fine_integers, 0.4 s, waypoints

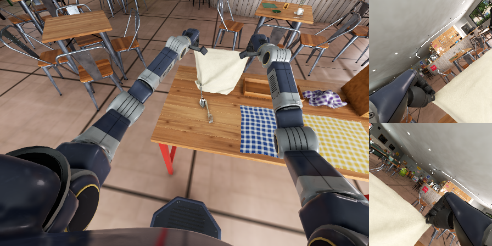R 846 -157 308, 63 11 -77, 76 13 64, 0, tips 12 42 126, 17 50 125, 3 51 127, -12 44 120, -28 49 109. L 846 102 307, 63 -12 -77, -76 14 -64, 0, tips 12 -42 125, 18 -52 126, 3 -50 126, -12 -48 120, -27 -49 109. Base. Head 12 54. Camera 107 14 659, 57 12 -82, 20 -98 0
84581,-15739,30789,16748,19884,7209,0,1219,4153,12556,1739,4982,12520,346,5059,12719,-1180,4412,12012,-2759,4886,10900,84619,10212,30720,-16697,19974,-7259,0,1171,-4155,12488,1755,-5172,12581,317,-5044,12556,-1175,-4770,12026,-2743,-4862,10917,0,0,0,2011,9493

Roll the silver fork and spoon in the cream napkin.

84479,-15739,30688,16843,19962,7157,0,1667,6714,11573,1938,3631,11953,471,4063,12216,-1230,4557,12109,-2774,4951,10899,84673,10217,30607,-16695,19976,-7256,0,1757,-6427,11554,1924,-3694,12007,422,-4379,12204,-1169,-4699,12062,-2743,-4922,10914,-11,13,1,1987,9490
